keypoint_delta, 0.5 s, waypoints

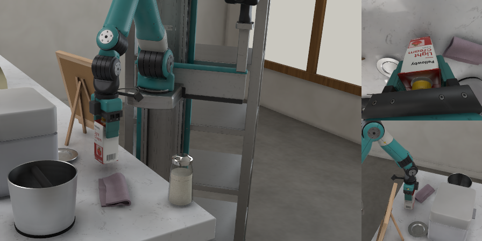R -196 481 1305, 0 100 0, 62 0 -78, 55. Camera 1524, 2 32 95, 100 -5 0

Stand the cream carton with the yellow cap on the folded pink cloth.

R520493438519500504483500496
